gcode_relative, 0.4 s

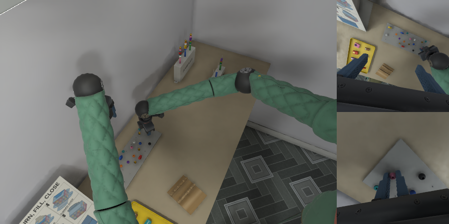R 861 -394 31, 0 0 -100, -73 68 0, 15. L 889 -150 421, 0 0 -100, 0 -100 0, 110. Base. Camera 501 207 1123, 22 -56 -80, -94 -33 -2

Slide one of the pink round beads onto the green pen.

T1 G91 G1 X-1.0 Y-0.4 Z29.9 A0.0 B0.0 C0.0 S12.3
T2 G91 G1 X-0.4 Y0.0 Z0.3
